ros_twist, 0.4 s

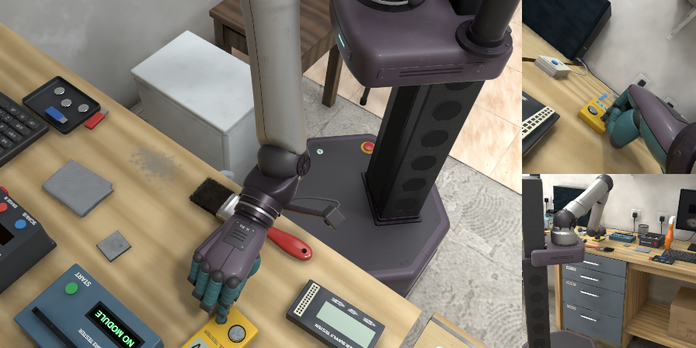R 400 516 28, 33 47 -82, 47 68 57, 0, tips 21 44 80, 17 48 125, 6 43 74, -10 40 66, -22 39 60. Camera 380 781 719, -7 -58 -81, -99 11 1

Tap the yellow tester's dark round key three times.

twist: {linear: {x: 0.002, y: 0.001, z: 0.032}, angular: {x: 0.00, y: 0.00, z: 0.00}}
gripper: {position: 0.000}
thumb: {thumb_x: 0.000, thumb_y: 0.000, thumb_z: 0.000}
index: {index_x: 0.000, index_y: 0.000, index_z: 0.000}
middle: {middle_x: 0.000, middle_y: 0.000, middle_z: 0.000}
ring: {ring_x: 0.000, ring_y: 0.000, ring_z: 0.000}
little: {little_x: 0.000, little_y: 0.000, little_z: 0.000}
